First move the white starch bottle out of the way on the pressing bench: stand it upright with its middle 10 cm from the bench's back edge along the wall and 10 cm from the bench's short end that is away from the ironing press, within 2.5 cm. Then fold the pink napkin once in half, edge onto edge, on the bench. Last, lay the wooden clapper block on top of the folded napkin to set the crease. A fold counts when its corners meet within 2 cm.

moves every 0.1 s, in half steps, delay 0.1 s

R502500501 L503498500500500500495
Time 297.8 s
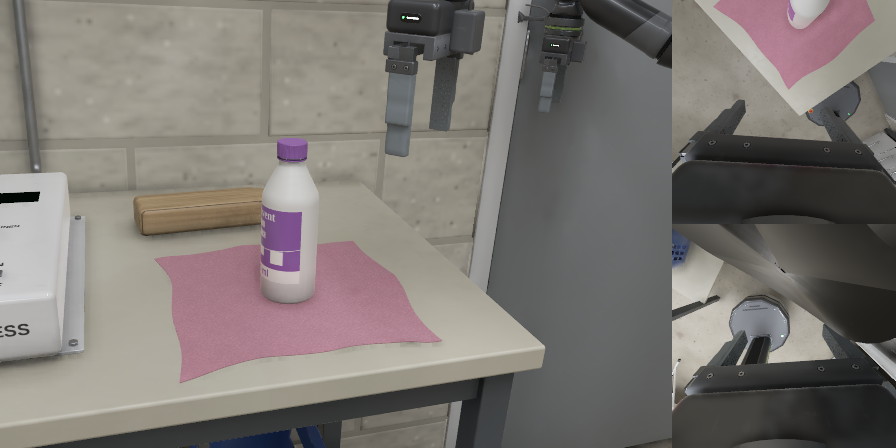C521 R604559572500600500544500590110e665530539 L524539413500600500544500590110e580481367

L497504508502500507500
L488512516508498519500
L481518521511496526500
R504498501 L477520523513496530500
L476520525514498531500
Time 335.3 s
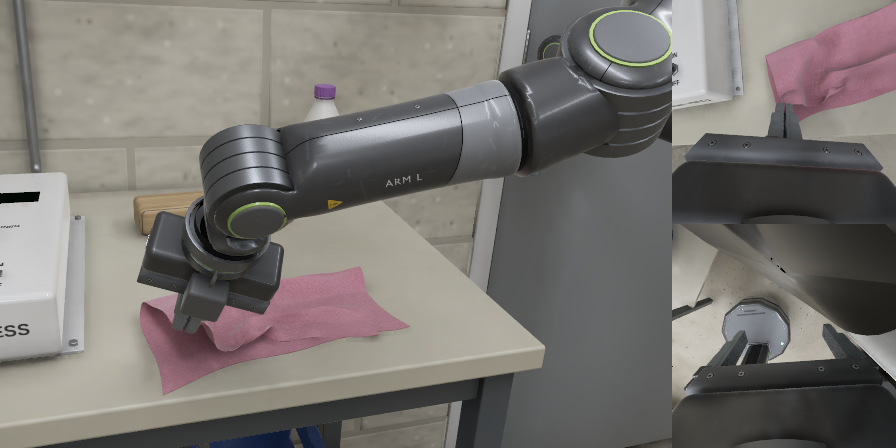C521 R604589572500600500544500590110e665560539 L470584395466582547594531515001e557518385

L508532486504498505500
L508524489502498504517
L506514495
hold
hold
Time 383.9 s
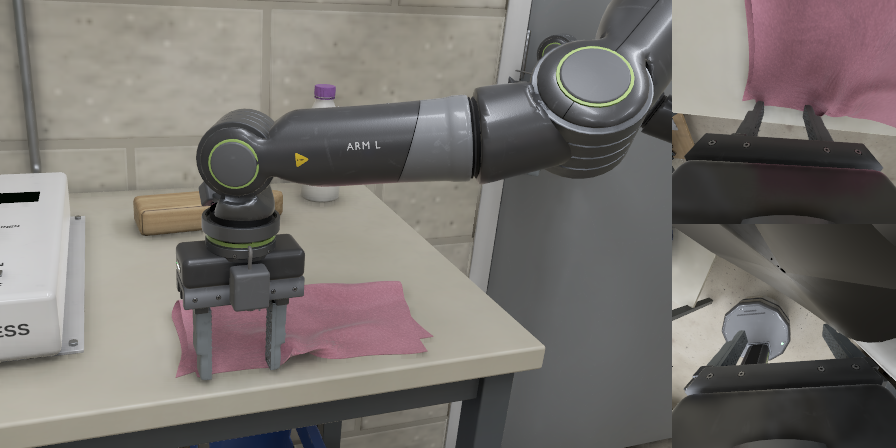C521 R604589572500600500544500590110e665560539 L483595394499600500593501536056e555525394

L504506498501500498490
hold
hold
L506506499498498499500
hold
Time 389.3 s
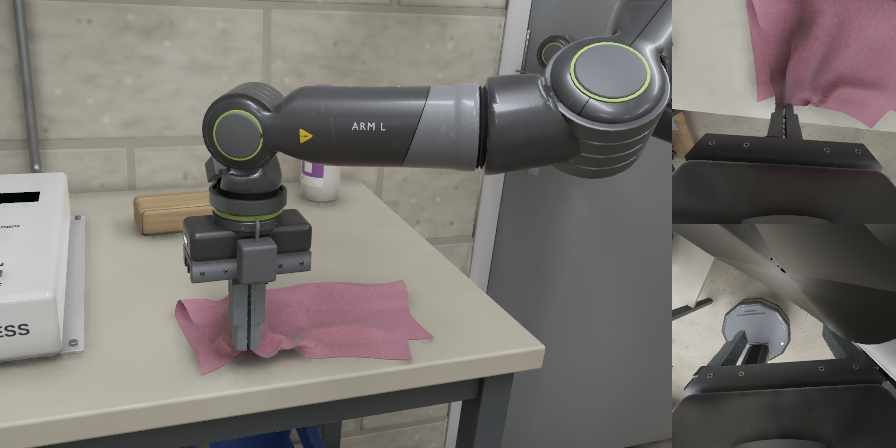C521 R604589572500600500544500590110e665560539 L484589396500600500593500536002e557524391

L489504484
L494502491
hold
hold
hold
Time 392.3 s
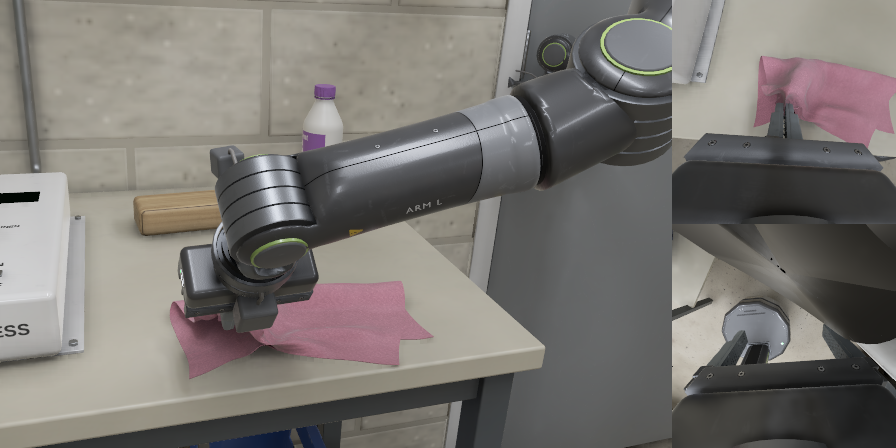C521 R604589572500600500544500590110e665560539 L480584400479576561594497535002e560519384

L504518498482500494500
L497520498482500494500
L489514494485500496500
L488508493491500498500
L486506492494500498500
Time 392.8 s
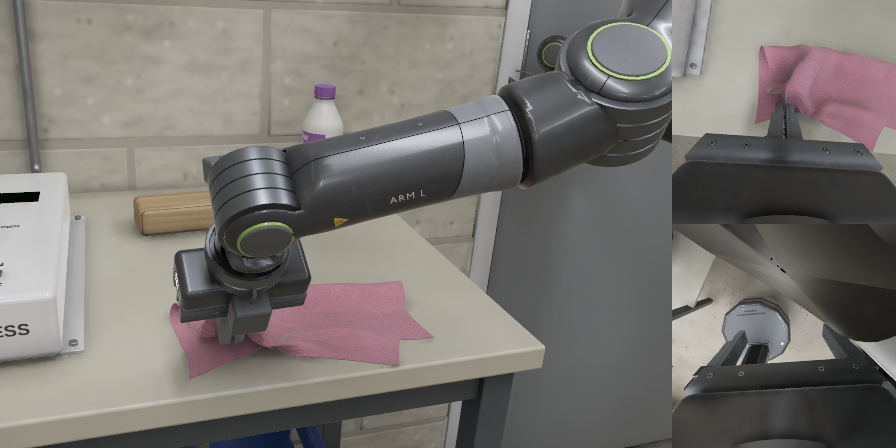C521 R604589572500600500544500590110e665560539 L479588399483584551593498536002e557520387

L486504492494500498500
L488502496496500499500
L494500498
hold
hold
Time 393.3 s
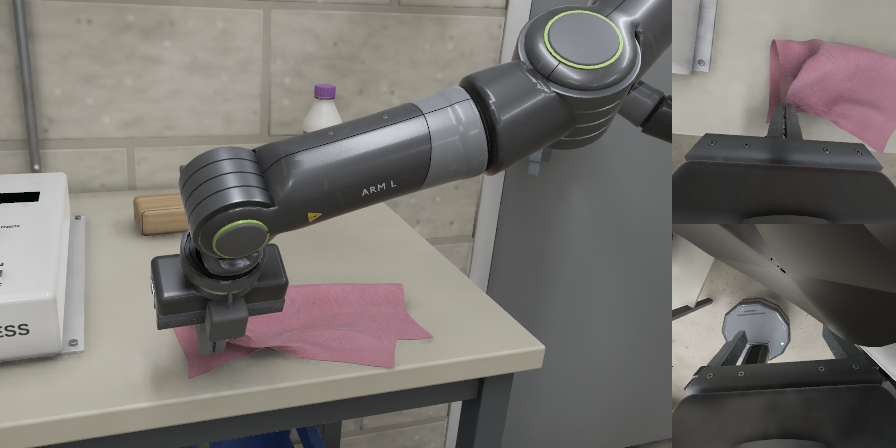C521 R604589572500600500544500590110e665560539 L475590398484587547593498536002e550519392

hold
L507490498488500496500
L508482493474500491500
L507480490469500491500
L507484488467500490500
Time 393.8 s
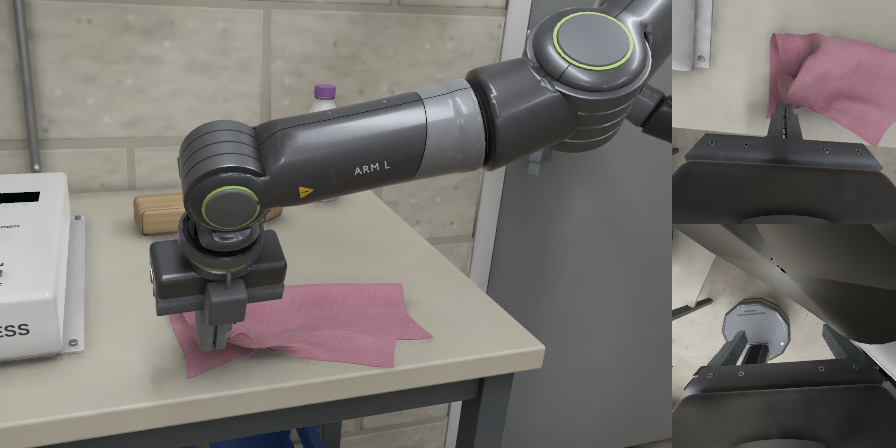C521 R604589572500600500544500590110e665560539 L476588396488592536593498536002e552519391

L505490484467500490500
L503496482467500490500
L503502482467500490500
L505508484470500490500
L513514492480500493500
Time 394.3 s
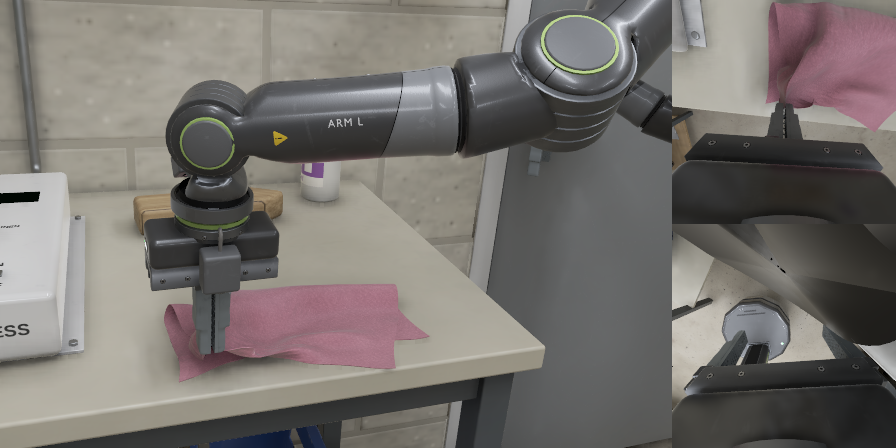C521 R604589572500600500544500590110e665560539 L476588392497600506593500536002e551520393

L522518501491500498500
L525522504497500500500
L522518504500500500528
L514510505
hold
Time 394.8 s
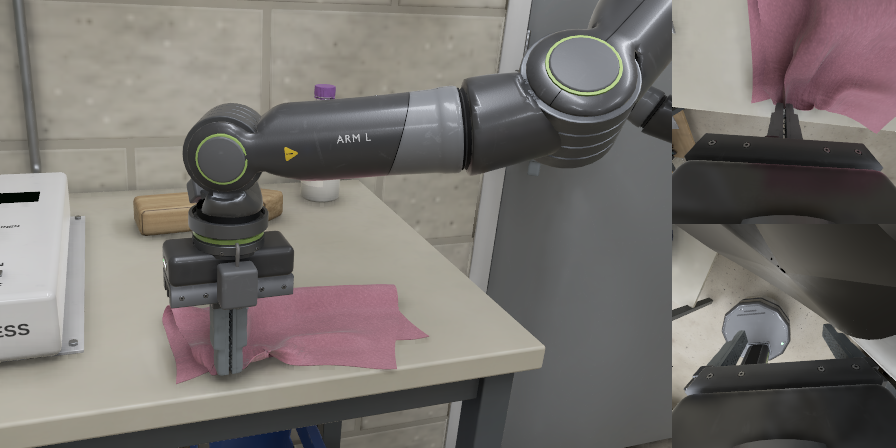C521 R604589572500600500544500590110e665560539 L481593391500600500593500536002e553524395

hold
hold
hold
L504494501
L503482502
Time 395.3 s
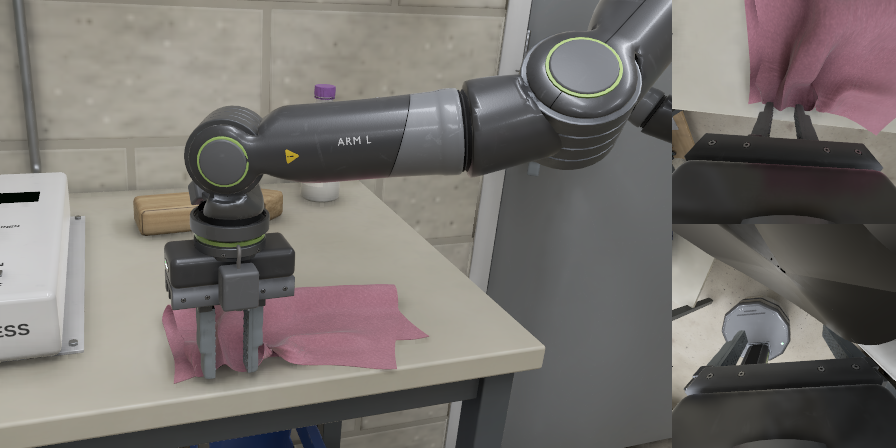C521 R604589572500600500544500590110e665560539 L481593392500600500593500536030e553524395

L504470505
L504460508
L504456508
L504462508
L504472505
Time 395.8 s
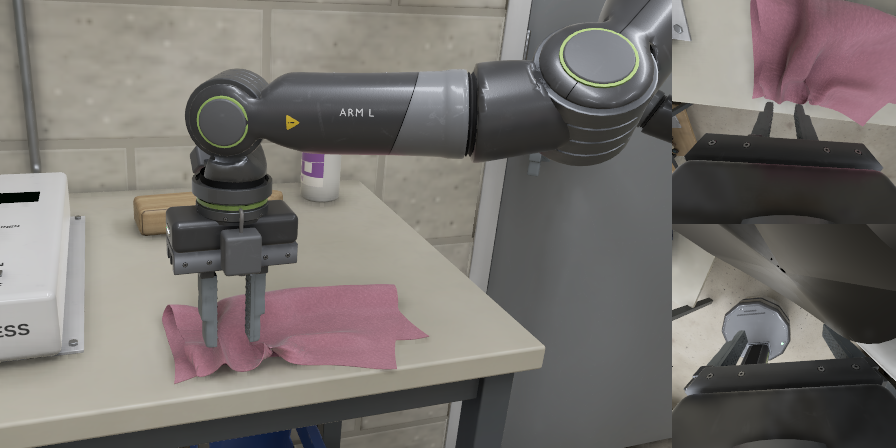C521 R604589572500600500544500590110e665560539 L481585393499600500593501536030e554522391

L503484502
hold
hold
L519498512500512500506
L537498523503526500500
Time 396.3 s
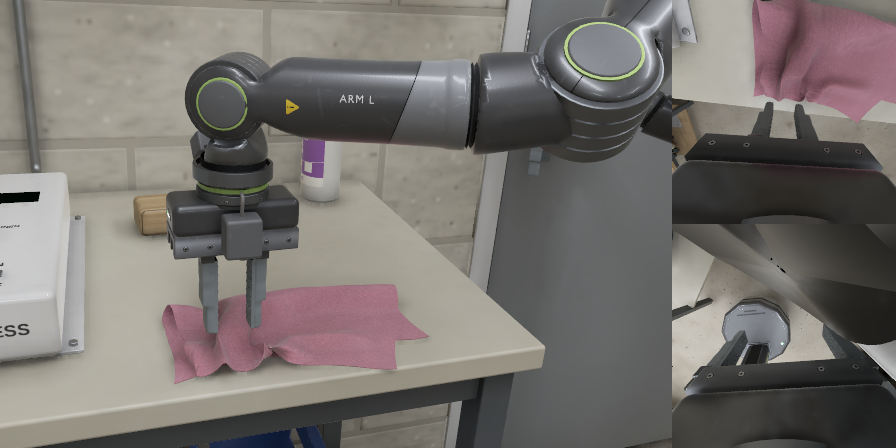C521 R604589572500600500544500590110e665560539 L481582394500600500594500535030e555521390

L548500526503532500500
L549500527503534500500
L548500529503536500500
L548500529503536500500
L548500529503534500500
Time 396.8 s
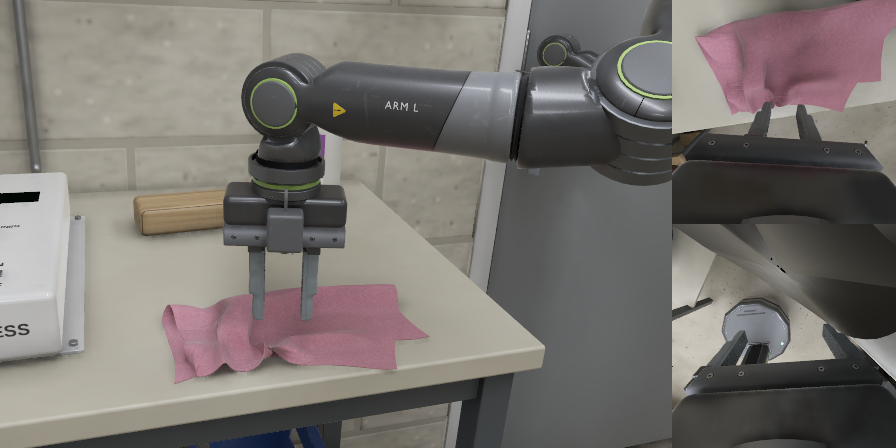C521 R604589572500600500544500590110e665560539 L494583402500600502600500504036e564523384

L548500529504534498500
L550500530504534498500
L550500530503534500500
L548500529503534500500
L548500529503536500500
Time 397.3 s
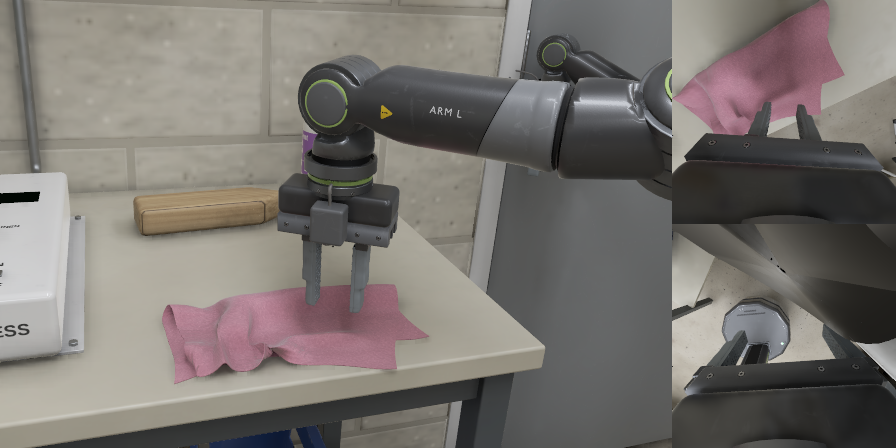C521 R604589572500600500544500590110e664560539 L507583410502600504596500471036e573525379

L548500529503536500500
L549500527504534498500
L549500527504534498500
L548502529503534500500
L548508529503534500500
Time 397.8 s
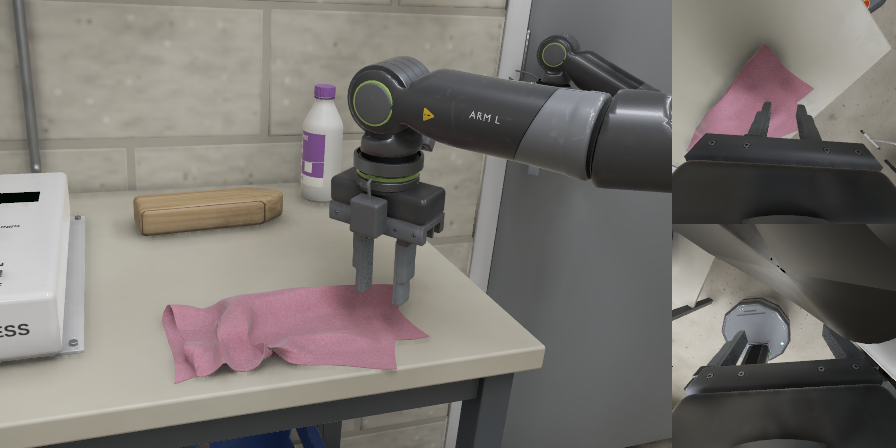C521 R604589572500600500544500590110e664560539 L520584418504600506580500441036e580527378

L545516527503532500500
L530528517503520500500
L512540507
L504542501
L502534501500500500507
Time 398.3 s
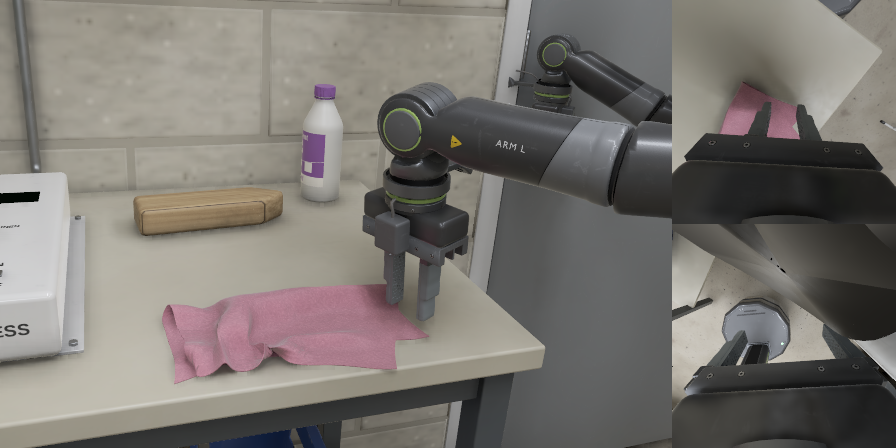C521 R604589572500600500544500590110e664560539 L527592422506600507568501427036e587534381

L502518501
hold
hold
L503504500500502500508
L503504502500512500500
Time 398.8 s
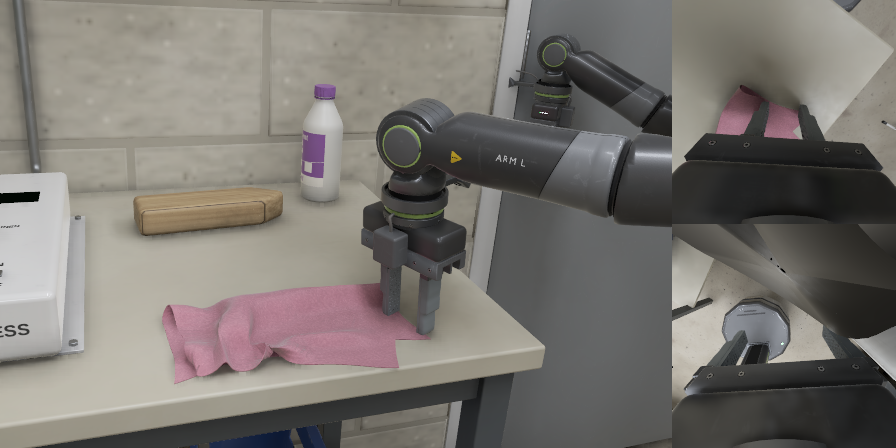C521 R604589572500600500544500590110e664560539 L527594423505600507567501426048e588536384

L504504505500522500508
L504504508500524500500
L504504508500522500509
L503504510500522500500
L503504510500518500508
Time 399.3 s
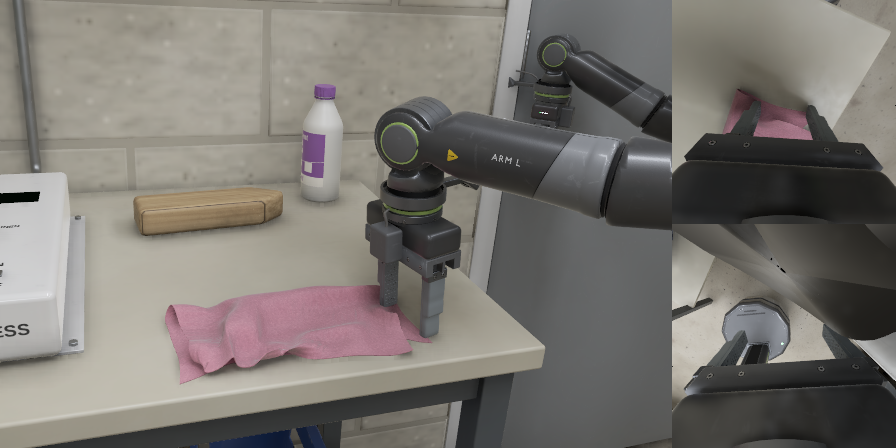C521 R604589572500600500544500590110e664560539 L527594424507600505552501415066e588538386

L504504511501516498500
L504504508501514498509
L503504510500512500500
L503504510500512500500
L504504511503510500500
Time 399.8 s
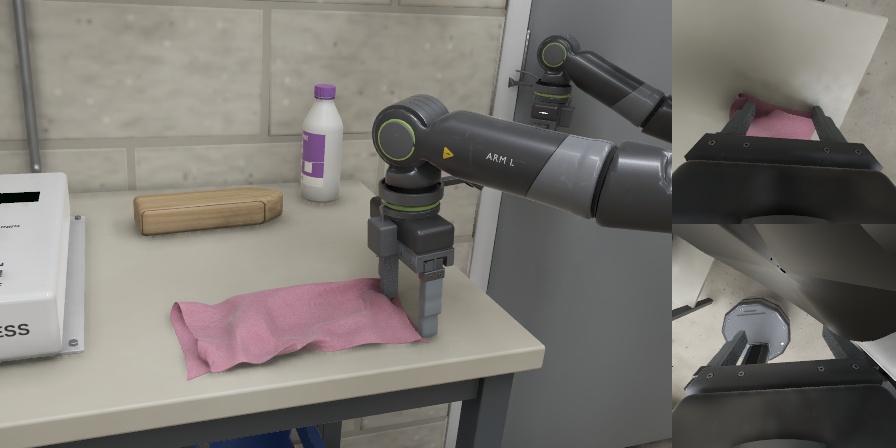C521 R604589572500600500544500590110e664560539 L527594427507600504539501408082e587540389

L503504510501508498500
L502504507500506500500
hold
hold
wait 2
L506480502
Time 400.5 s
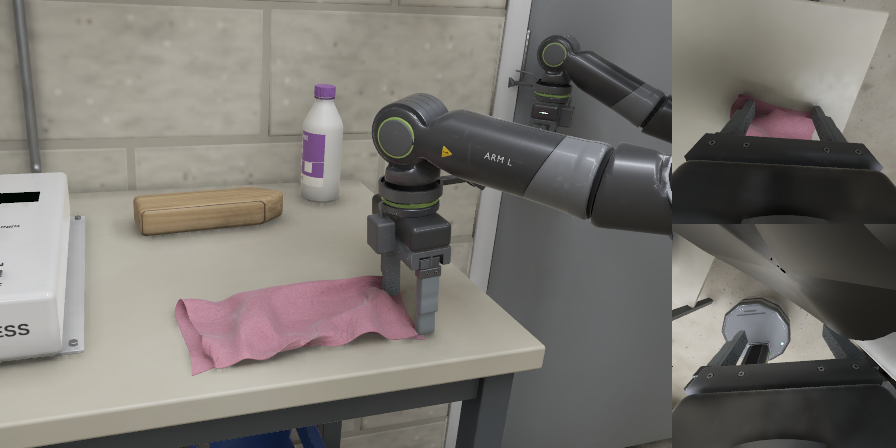C521 R604589572500600500544500590110e664560539 L527594428507600503534501406082e587541390

L504456501501498498490
L492452494500486500460
L481462488499474502460
L474478485499466502460
L470490483498462499500
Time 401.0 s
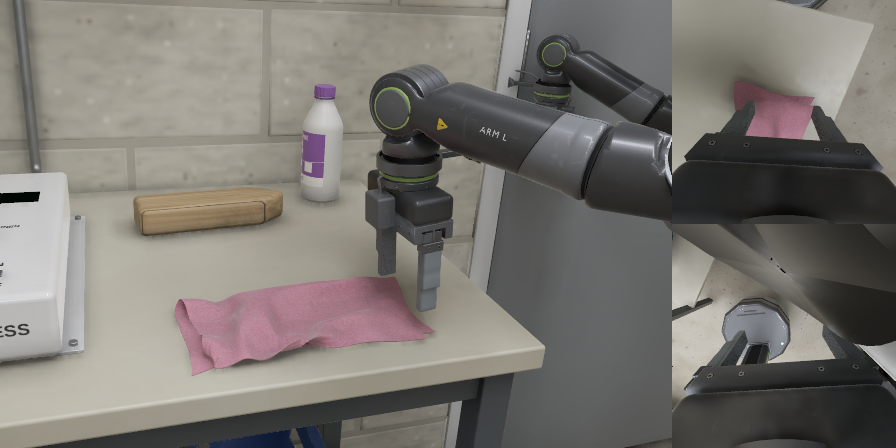C521 R604589572500600500544500590110e664560539 L525586427507600504544501410082e583536385

L470496483498462499460
L472498484497464500462
L473496482497464500500
L473496482499462502500
L473498482498462503500
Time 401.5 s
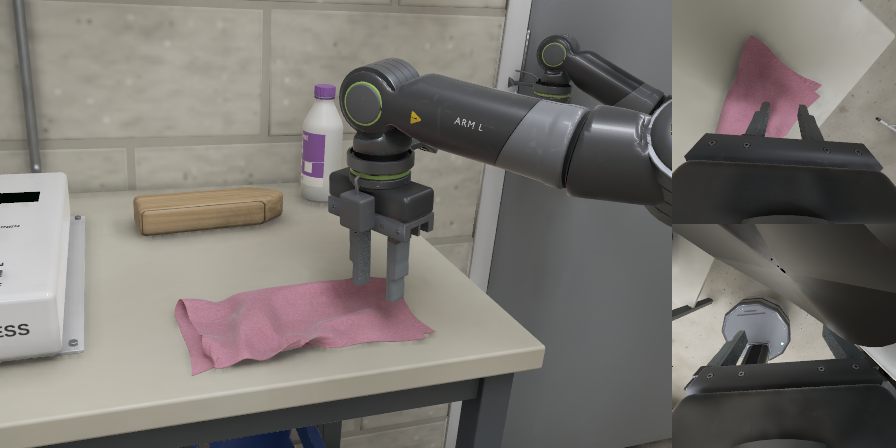C521 R604589572500600500544500590110e664560539 L517585422506600505573499431033e578532384

L472498481496464502500
L470496483497464500500
L472496484497462500500
L473498482497462500500
L472498484499464502500
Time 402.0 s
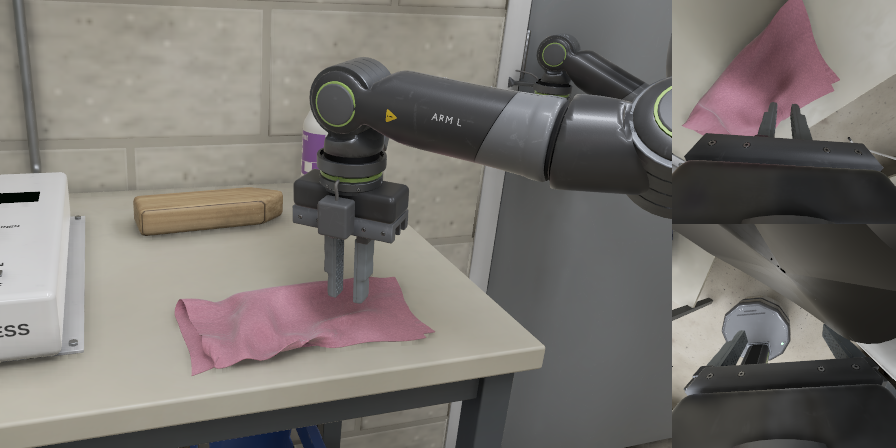C521 R604589572500600500544500590110e664560539 L508585416504600504592498462019e573530384

L473496482499464502500
L472496481497462500500
L470496483497462500500
L472498484497464500500
L473498482499464502500
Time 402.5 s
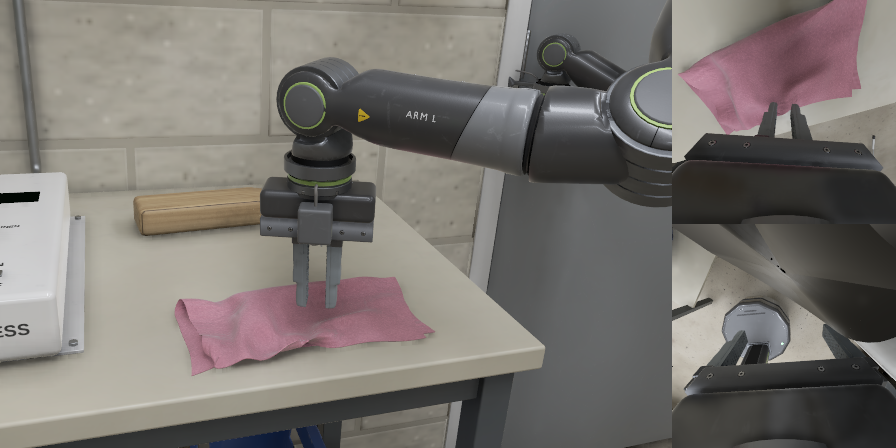C521 R604589572500600500544500590110e664560539 L500584411502600504600498497019e568528385

L473498482499462502500
L473496482497462500500
L473496482497464500500
L472496484497464500500
L472496481497462500500
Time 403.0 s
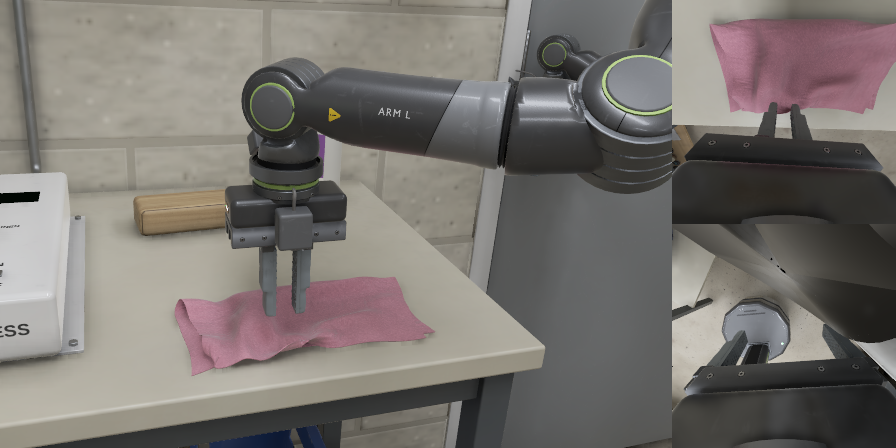C521 R604589572500600500544500590110e665560539 L492584406501600503595498532019e563526388

L473496482497462500500
L473496482496464502500
L476498485498468503500
L481498488499472502500
L490496493500484500500
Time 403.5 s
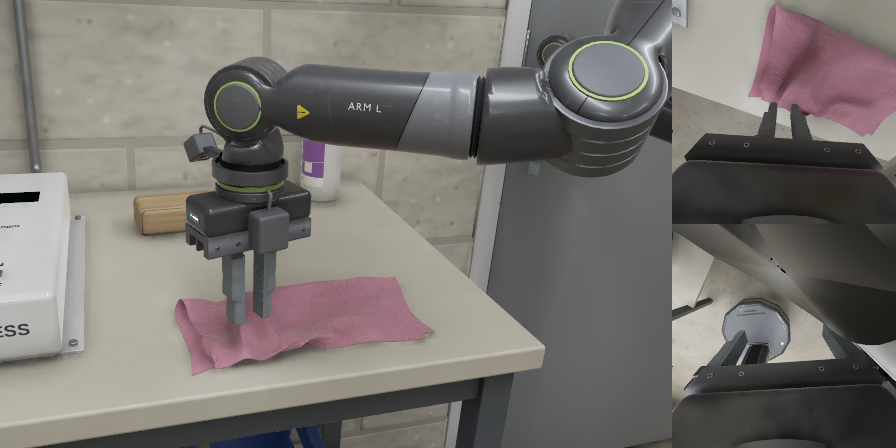C521 R604589572500600500544500590110e665560539 L484584401500600500578500563019e556524391

hold
hold
hold
L505518496490504493494
L506536492482506487500
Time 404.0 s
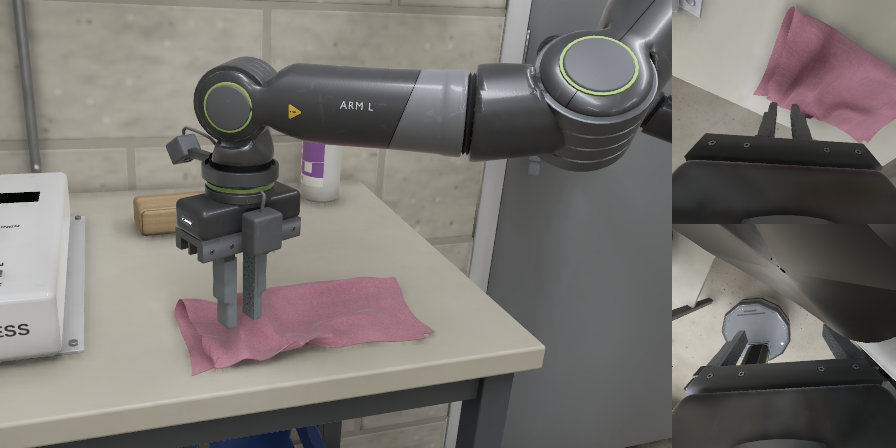C521 R604589572500600500544500590110e665560539 L482584399501600499573500568019e555523392

L505538496486504489500
L506534499492502494500
L506532499
L503524500498500499507
L503514500
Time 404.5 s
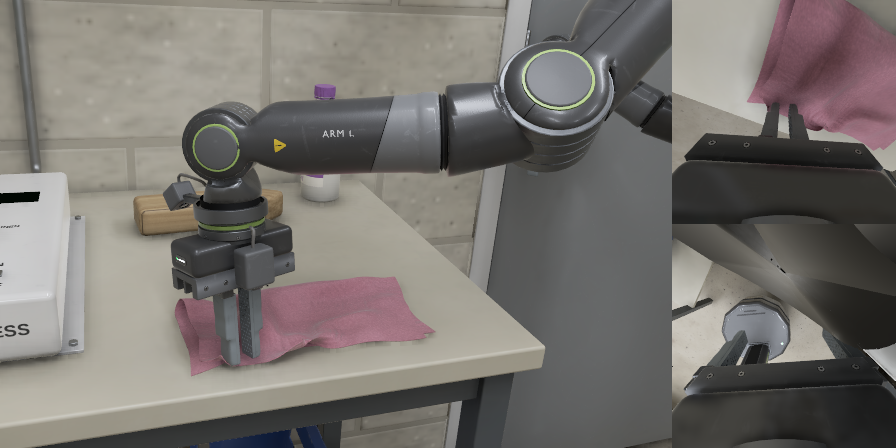C521 R604589572500600500544500590110e665560539 L483594399508599491575500566013e551527401

L504514501500500500500
hold
hold
hold
L506514499500500500509
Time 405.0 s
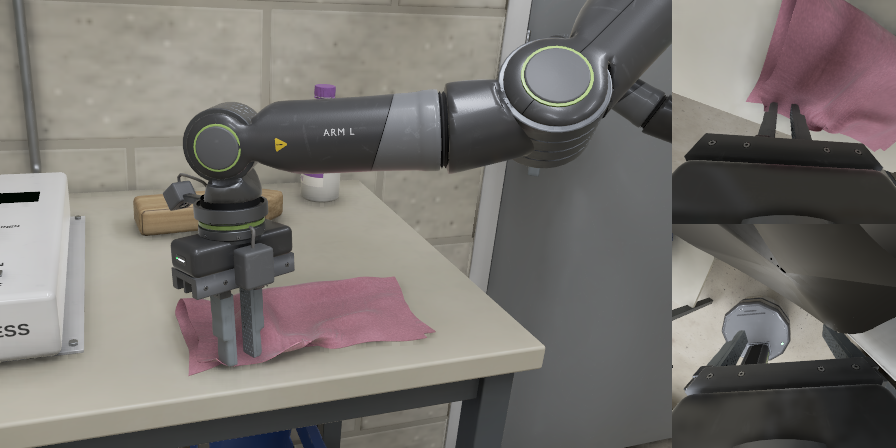C521 R604589572500600500544500590110e664560539 L483594399508599491575500566018e550527402

L502514497
L501514496500500497509
L499514494
L498514493500500500511
L499514492
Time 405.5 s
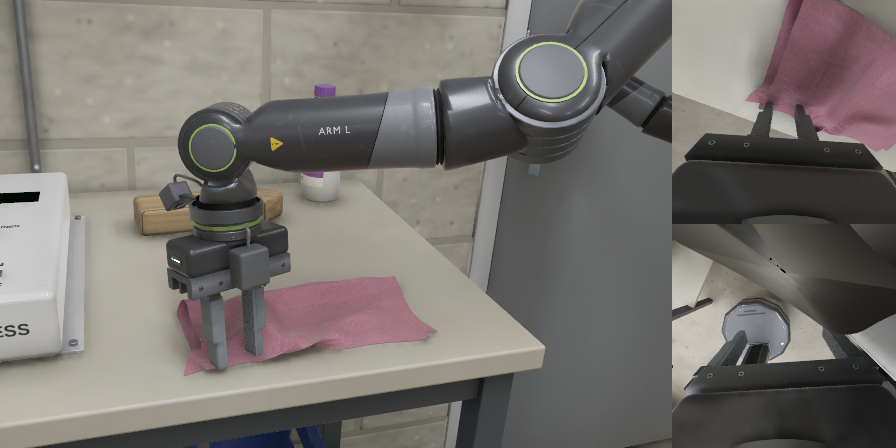C521 R604589573500600500544500590110e664560539 L482594398508599490575500566037e549526403

L499514492500500500509
L497514490
L497514490500500497511
L499514492
L500514493500500500510
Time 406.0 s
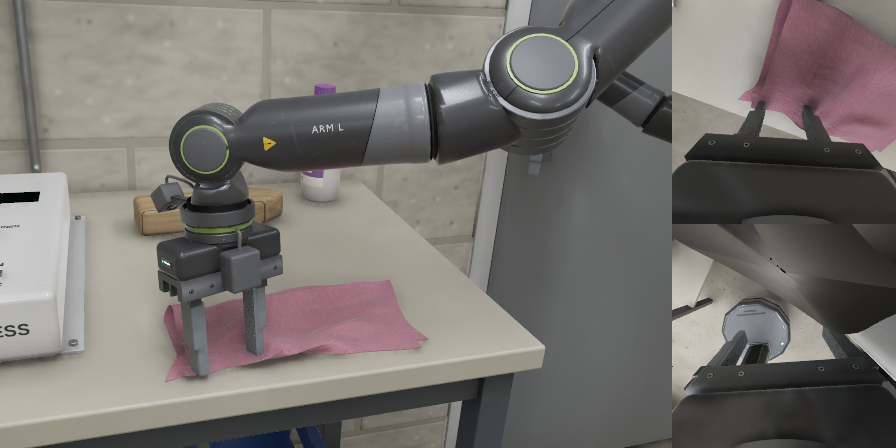C521 R604589573500600500544500590110e664560539 L480594397508599491576500565054e547524404

L499514492
L499514492
L499514492
L499514492
hold
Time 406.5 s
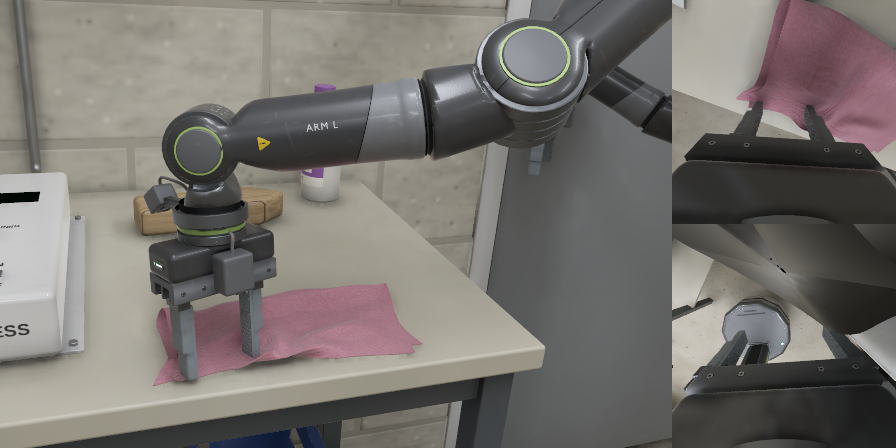C521 R604589573500600500544500590110e664560539 L478594395507599491576500565060e545523405

hold
hold
L505512496498498499500
L505512496497500500510
hold
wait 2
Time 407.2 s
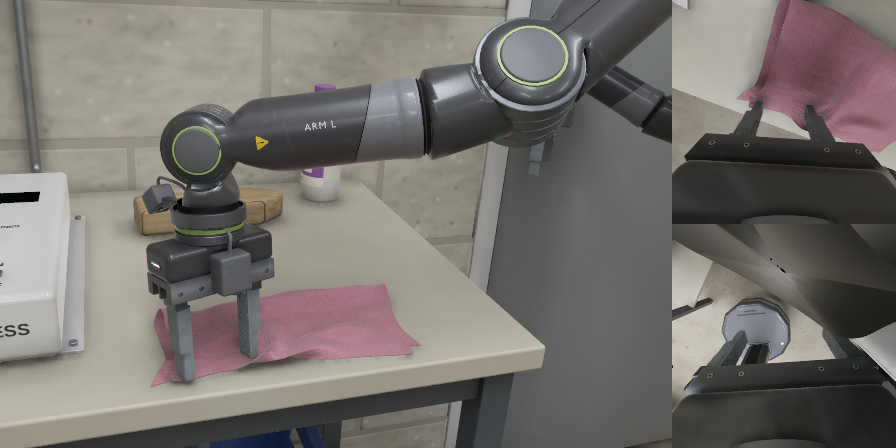C521 R604589573500600500544500590110e664560539 L478594395507599490576501565060e545523405

L507512500498498499509
L504512498
L502512497500500500509
L501512496
L501512496
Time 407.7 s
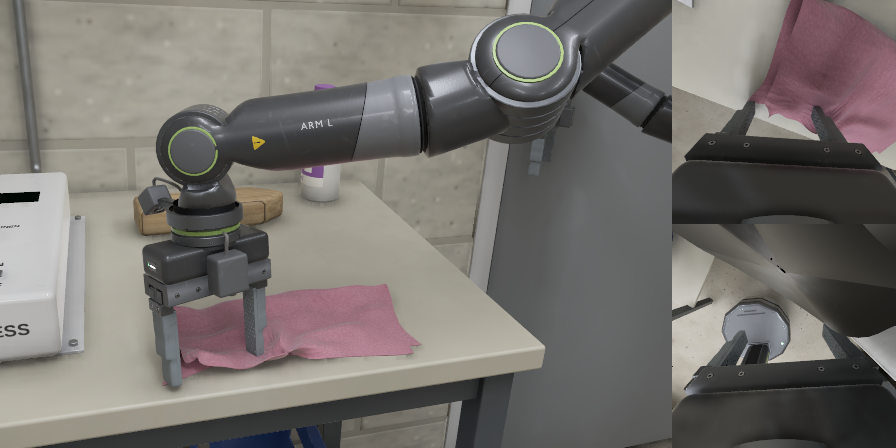C521 R604589572500600500544500590110e664560539 L477594394507599490576501565084e544522406

L498512493
L496512492
hold
L502512497496500502500
hold
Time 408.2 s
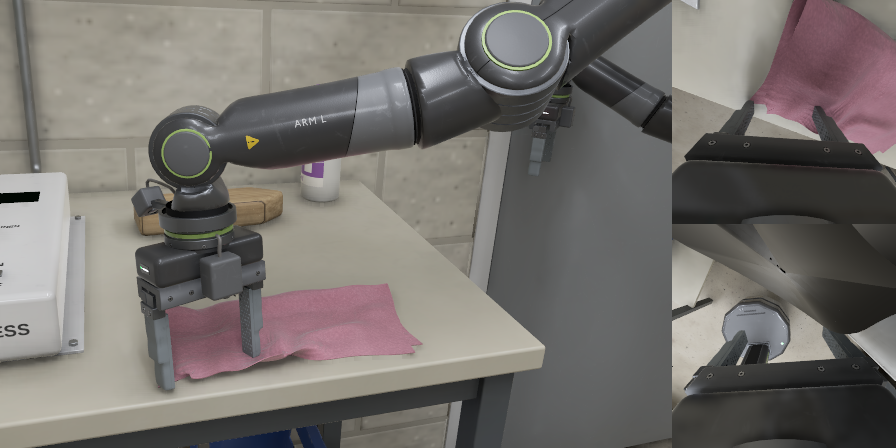C521 R604589573500600500544500590110e664560539 L476594393508599491576500565085e541520408

hold
L504498495
L505486496498504503490
L507478498500516503490
L510474500505528504460
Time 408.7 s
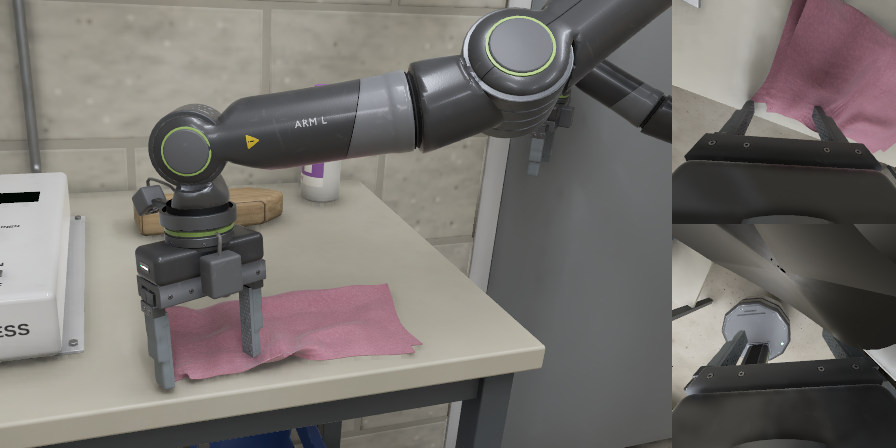C521 R604589572500600500544500590110e664560539 L476594393508599490576500564084e543521405

L513476502505534504460
L513482502506536502469
L512484501506536502500
L512486501506534502500
L513486502509534502500
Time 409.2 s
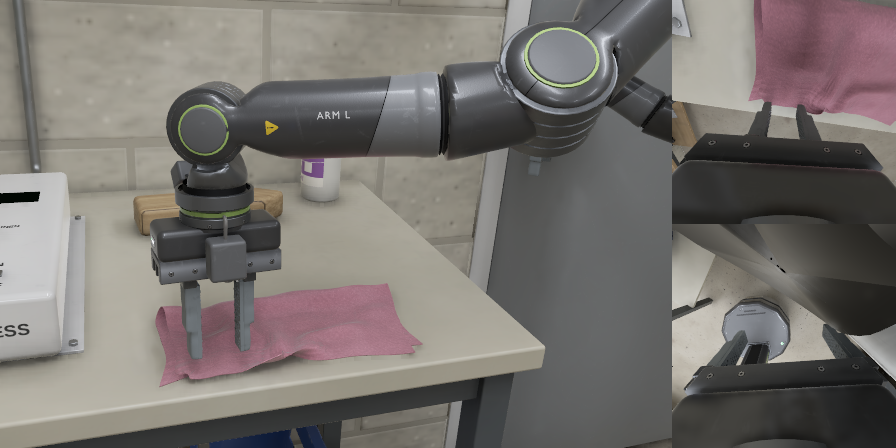C521 R604589572500600500544500590110e665560539 L478588393503600493593500538036e550523397

L512484501509534502500
L510484500506530502500
L510488503503524502500
L507494500502514501500
hold
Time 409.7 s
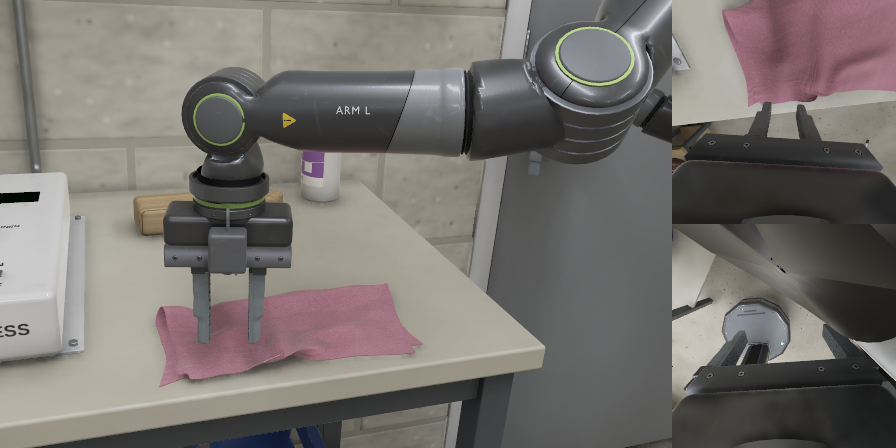C521 R604589572500600500544500590110e665560539 L481585393500600499600500509036e554522391

hold
L503496502500500500500
L503496502
L502498501500498500509
L497500500500486500500
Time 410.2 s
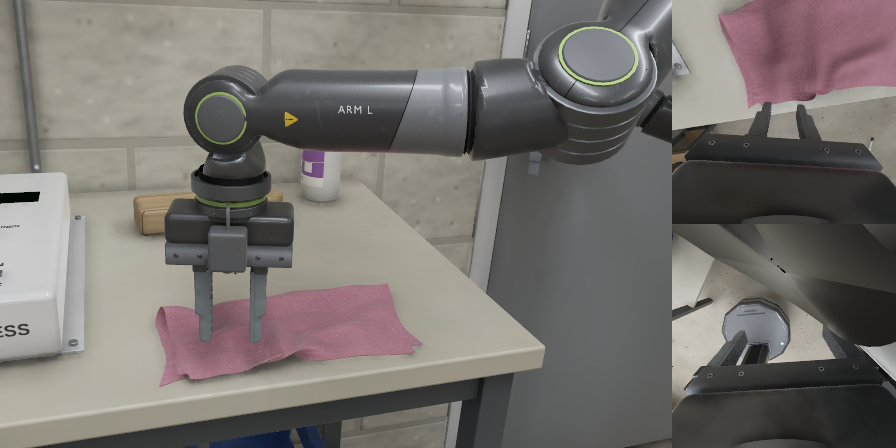C521 R604589572500600500544500590110e665560539 L481585393500600499600500507036e554522391

L494502498500474500500
L491504498500468500500
L491504498500464500500
L491502498500464500500
L491504498500464500500
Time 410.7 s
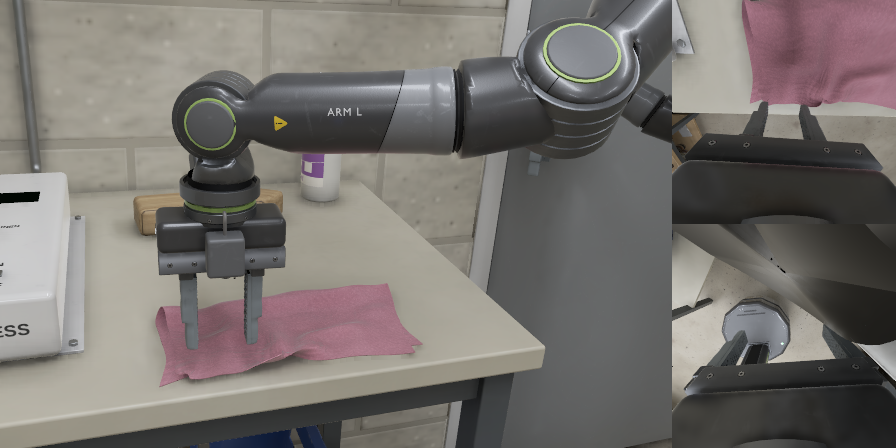C521 R604589572500600500544500590110e665560539 L478586393500600500595500530045e551521394

L488504499500464500500
L488504499500464500500
L490502500500464500500
L491504498500464500500
L491504498500464500500
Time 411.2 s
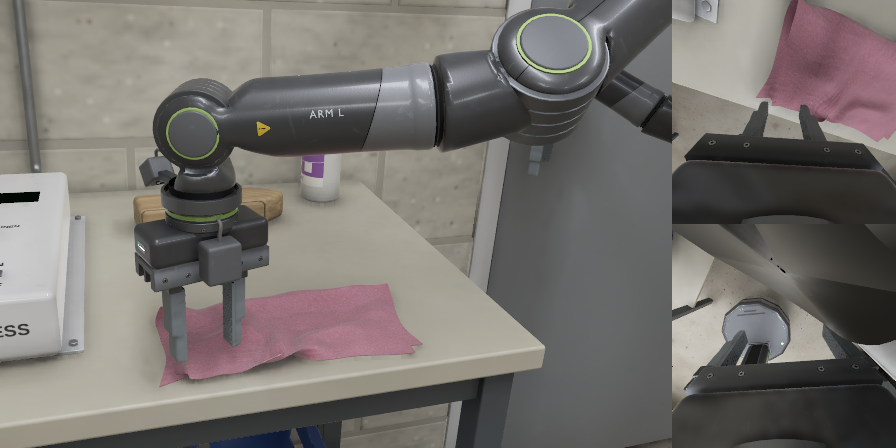C521 R604589572500600500544500590110e665560539 L475588392501600500579499561045e546520398

L491506498500466500500
L491512498500468500500
L491520498499472502500
L497524500499484502500
L502522501500494500500
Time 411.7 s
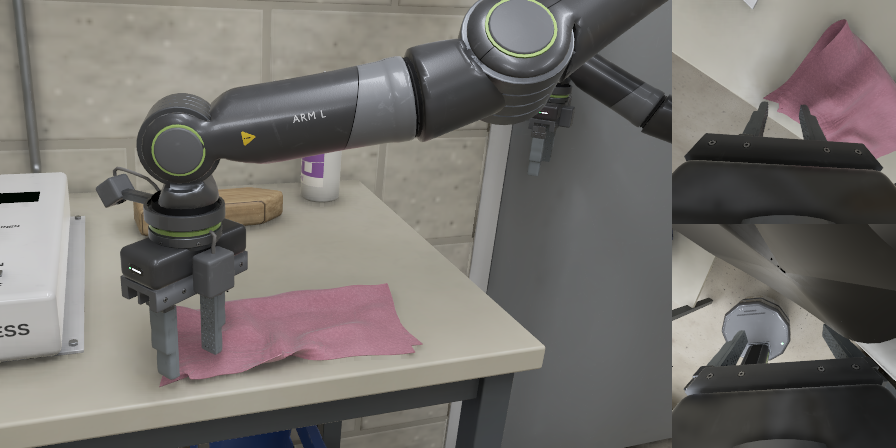C521 R604589572500600500544500590110e665560539 L471592391501600501556499583045e540517405

L504510501
hold
L507504500
L507504500500500500492
hold
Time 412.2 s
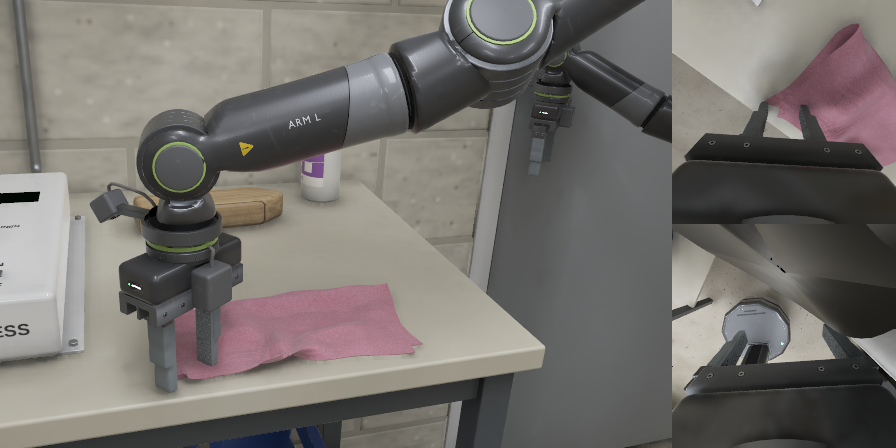C521 R604589572500600500544500590110e665560539 L471595391501600501554499584044e537515408

hold
hold
hold
hold
L506504502500502500492
L509504504
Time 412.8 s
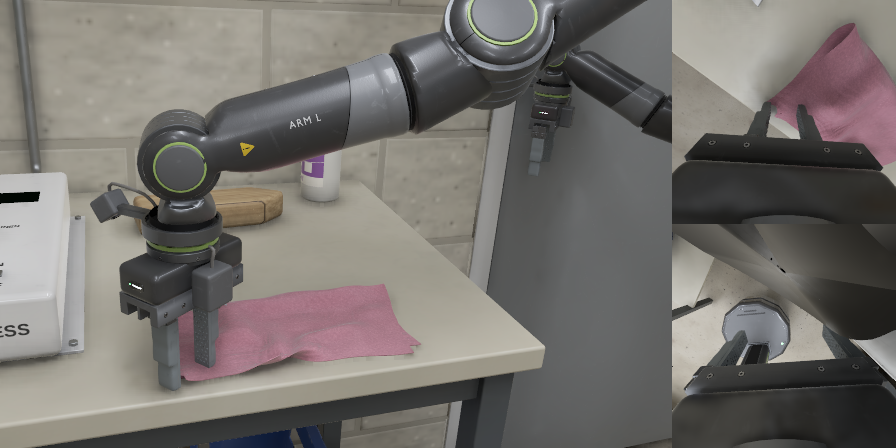C521 R604589572500600500544500590110e664560539 L471595391501600501554499584031e537515408

L511504506500500500492
L511504508
L511504508498500499493
L513504510
L511504508
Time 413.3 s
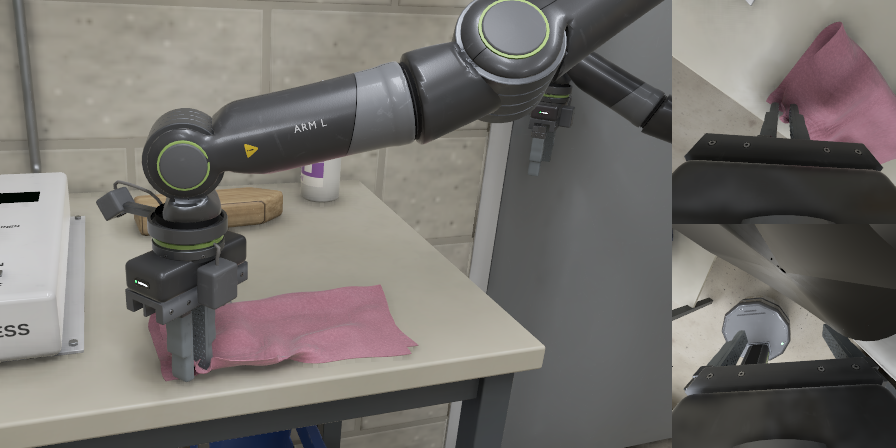C521 R604589572500600500544500590110e664560539 L472595392501600501554499584015e540517406

L511504508
L511504508
L510504507
hold
L508504503
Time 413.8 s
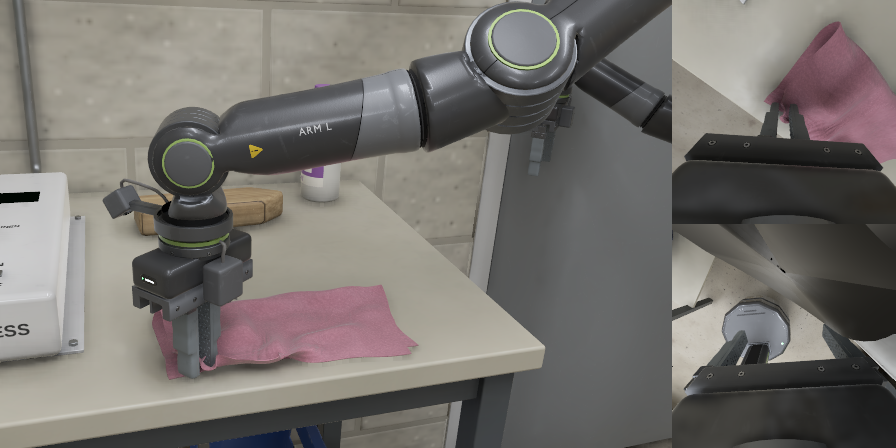C521 R604589572500600500544500590110e664560539 L473595394501600501554499584015e542520405

hold
hold
L506504502500500500509
hold
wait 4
L506504502500502500508
